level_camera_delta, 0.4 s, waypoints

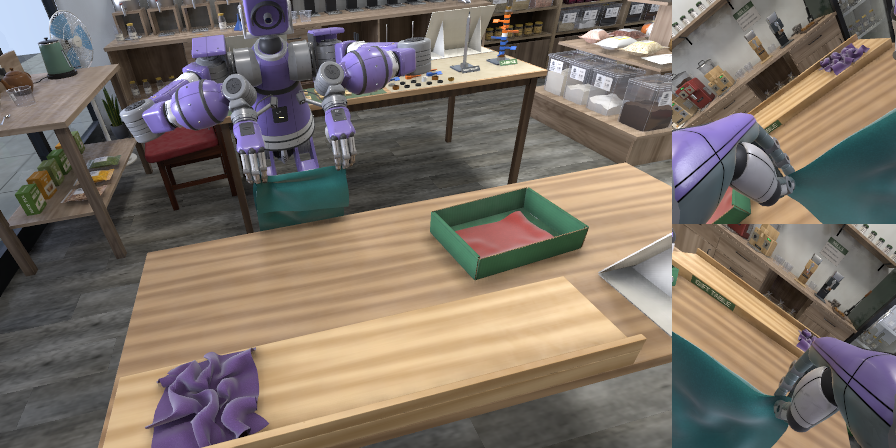R -222 472 913, 3 99 -13, 21 -14 -97, 0, tips 15 42 122, 21 57 124, 4 57 124, -13 54 122. L -26 472 958, 3 99 -13, -22 14 97, 0, tips 16 -42 123, 21 -56 125, 4 -57 124, -13 -52 122. Base. Camera 658, -4 57 82, 100 7 0

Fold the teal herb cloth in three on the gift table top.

R509535464502500501500t500505498i500496499m500500500r500500500 L509535464502500501500t501493498i500506498m500501500r500500500
